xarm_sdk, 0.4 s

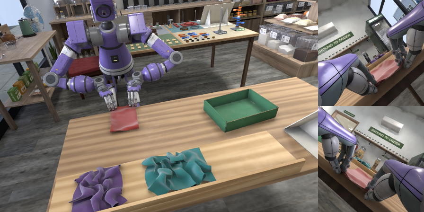R 449 -47 13, 64 20 -74, 71 21 67, 0, tips 15 35 126, 21 51 126, 3 51 127, -13 48 122. L 454 57 14, 64 -20 -74, -71 22 -67, 0, tips 15 -36 126, 22 -51 126, 4 -52 127, -13 -48 122. Base. Camera 1442 53 658, -81 14 -57, 22 97 -7
right.set_servo_cartesian([449.5, -46.9, 12.5, 137.8, -0.2, 106.9])
right.set_gripper_position(4)
right.move_thumb(14.8, 35.4, 126.3)
right.move_index(21.5, 51.0, 125.9)
right.move_middle(3.5, 50.8, 127.1)
right.move_ring(-12.8, 47.5, 122.1)
left.set_servo_cartesian([454.3, 56.5, 13.8, -137.8, 0.1, -107.0])
left.set_gripper_position(3)
left.move_thumb(14.9, -36.1, 126.1)
left.move_index(21.7, -51.2, 125.7)
left.move_middle(3.6, -51.6, 127.0)
left.move_ring(-12.7, -47.5, 121.7)
base.move(0.0, 0.0, 0.0)

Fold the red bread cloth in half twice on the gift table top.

right.set_servo_cartesian([455.6, -46.6, 25.2, 138.9, -0.1, 106.9])
right.set_gripper_position(2)
right.move_thumb(16.8, 60.4, 117.3)
right.move_index(19.5, 37.9, 121.5)
right.move_middle(4.3, 42.6, 123.0)
left.set_servo_cartesian([459.0, 55.8, 26.1, -139.0, 0.1, -107.0])
left.set_gripper_position(0)
left.move_thumb(17.0, -59.2, 116.6)
left.move_index(19.8, -38.2, 120.8)
left.move_middle(4.5, -43.9, 122.4)
left.move_ring(-12.6, -47.8, 122.0)
base.move(-0.1, 0.0, 0.0)
